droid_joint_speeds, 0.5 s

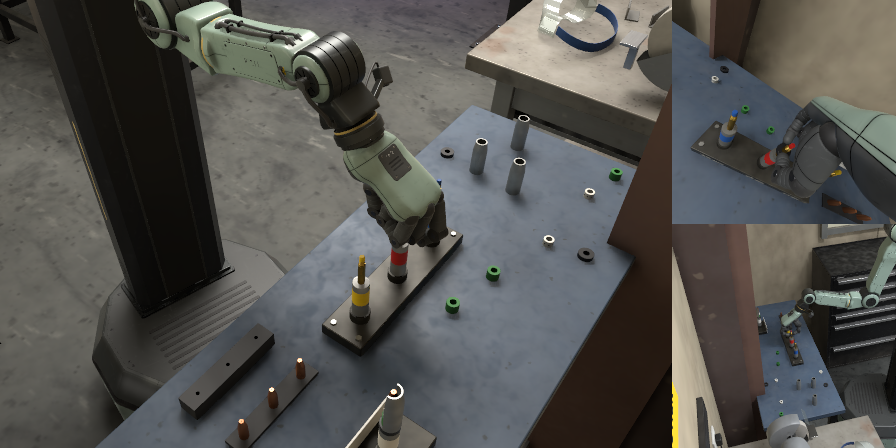R joints -7 9 95 5 -71 -4, 615 107 113, -7 3 -100, 98 21 -6, 8, tips 22 36 129, 24 74 131, 8 54 76, -14 51 68. Torso joints 835. Base. Camera 1077 -351 767, -57 43 -70, 60 80 0

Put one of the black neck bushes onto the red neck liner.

[0.01, -0.01, -0.09, 0.01, 0.09, -0.01, 0.90, -0.001, -0.016, 0.004, -0.002, 0.013, 0.005, 0.000, 0.000, 0.000, 0.000, 0.000, 0.000, 0.000, 0.000, 0.000, 0.000]
